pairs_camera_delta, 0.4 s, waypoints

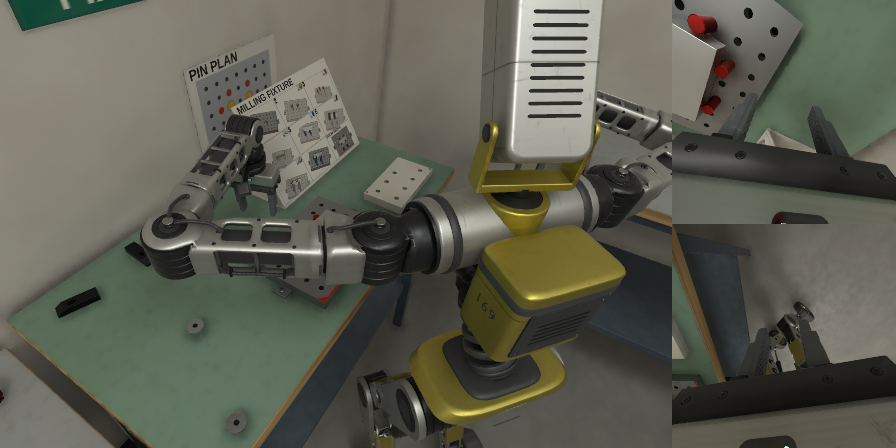R 484 -133 1025, -2 74 67, 95 23 -22, 36. L -182 -39 944, -1 68 73, -97 -17 15, 63. Base. Camera 740, 2 -74 -67

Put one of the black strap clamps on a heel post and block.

R: position x=+0 y=+1 z=+0 rotation rx=+0.1 ry=-0.7 rz=-0.6 grip=+1 | L: position x=-80 y=+20 z=+5 rotation rx=+3.3 ry=-14.6 rz=-13.3 grip=-8 | base forward=+0 left=+0 turn_left=+0.0
